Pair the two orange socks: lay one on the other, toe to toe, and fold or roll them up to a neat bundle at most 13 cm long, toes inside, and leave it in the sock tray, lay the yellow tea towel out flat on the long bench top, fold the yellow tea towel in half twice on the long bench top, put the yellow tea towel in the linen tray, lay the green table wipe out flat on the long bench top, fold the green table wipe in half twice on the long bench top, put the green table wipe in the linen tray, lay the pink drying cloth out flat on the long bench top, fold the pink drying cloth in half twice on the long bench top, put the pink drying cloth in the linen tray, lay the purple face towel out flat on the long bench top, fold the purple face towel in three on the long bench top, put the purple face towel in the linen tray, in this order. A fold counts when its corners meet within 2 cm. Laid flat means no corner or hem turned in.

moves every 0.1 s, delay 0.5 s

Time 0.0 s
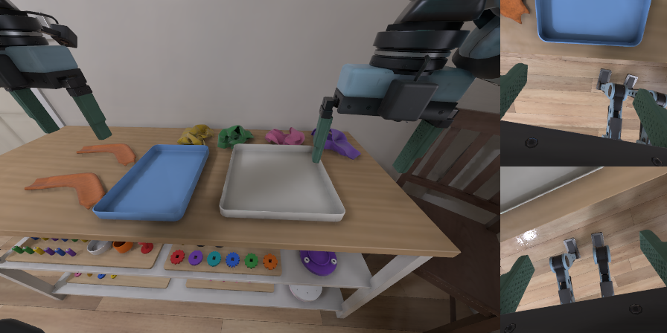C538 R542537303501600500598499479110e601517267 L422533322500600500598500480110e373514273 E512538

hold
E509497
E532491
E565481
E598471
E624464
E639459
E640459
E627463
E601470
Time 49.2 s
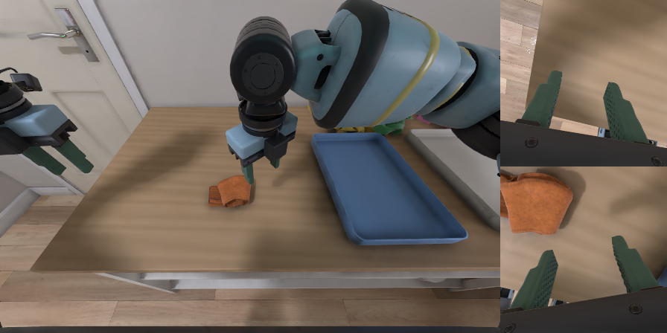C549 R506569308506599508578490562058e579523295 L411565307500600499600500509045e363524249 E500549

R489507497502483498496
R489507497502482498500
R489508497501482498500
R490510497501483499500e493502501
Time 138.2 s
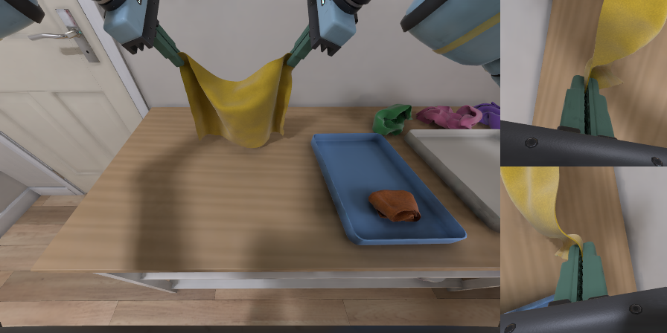C549 R525530357462580547500450586002e597524290 L463530357531582548501550413002e395517283 E500549

hold
hold
hold
hold
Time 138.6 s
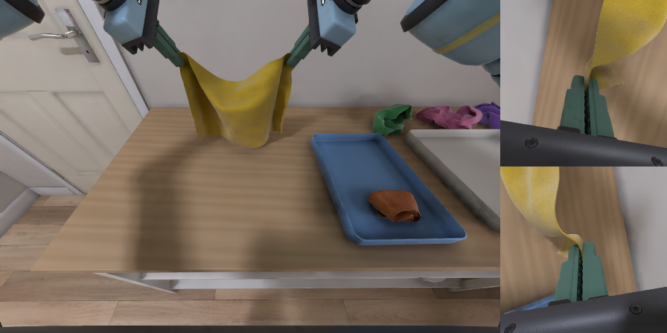C549 R525530357462580547500450586002e597524290 L463530357531582548501550413002e395517283 E500549

hold
hold
hold
hold
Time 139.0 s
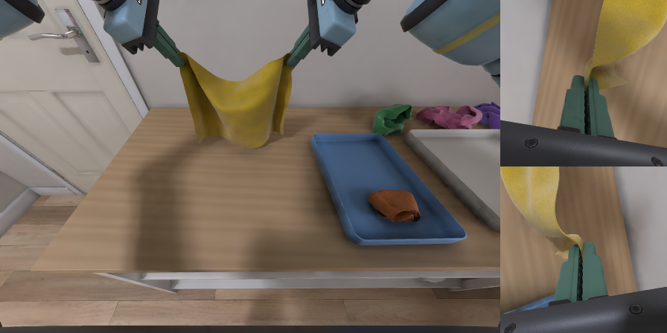C549 R525530357462580547500450586002e597524290 L463530357531582548501550413002e395517283 E500549

hold
hold
hold
hold
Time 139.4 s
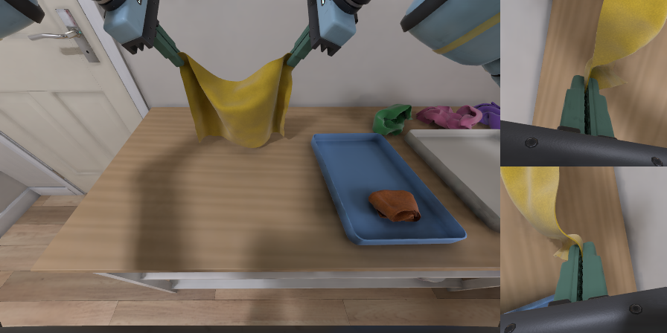C549 R525530357462580547500450586002e597524290 L463530357531582548501550413002e395517283 E500549

hold
hold
hold
hold
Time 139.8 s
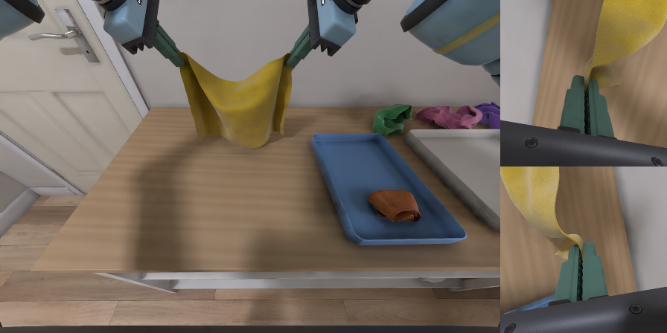C549 R525530357462580547500450586002e597524290 L463530357531582548501550413002e395517283 E500549

hold
R501500502500501499500 L499500502500500501500
R502500505 L498500505
R502501507500501498500 L497500507500499501500
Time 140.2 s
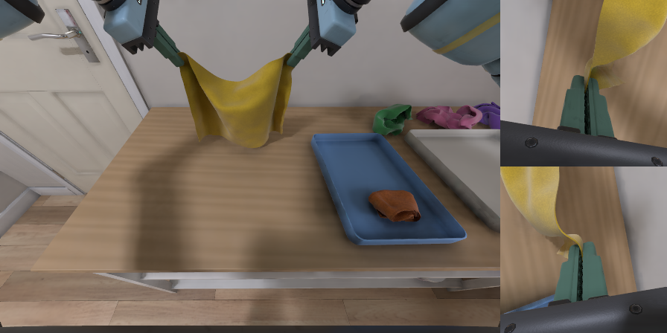C549 R525530357462580547500450586002e597524290 L463530357531582548501550413002e395517283 E500549

R503501508500501498500 L496501507500499501500
R503500508500501498500 L496500508500499502500
R504499508500502498500 L496500509500499502500
R504499509501502498500 L496500509
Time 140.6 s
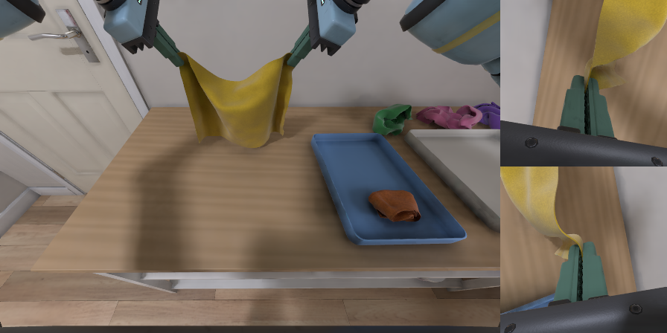C549 R525530358463580547501450586002e596524290 L462530358530582548500550413002e395517283 E500549

R503500509501501498500 L496500508501499501500
R502500507500501498500 L497500506501499501500
R501500504 L499499504500499501500
R501500502 L499499502e502495499
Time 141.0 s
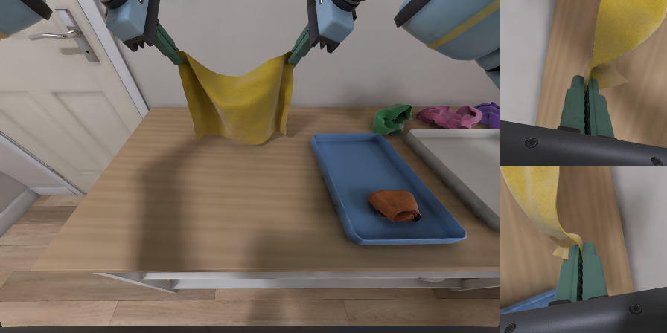C549 R527530361467582547501450587002e594523291 L461530362528583548500550413002e397516284 E500549

hold
hold
hold
hold
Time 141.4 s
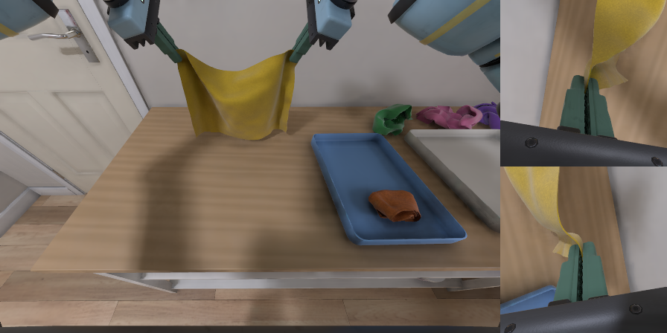C549 R528530364470582548501450587002e592522292 L459530364526583549501550413002e399516285 E500549

hold
hold
hold
hold
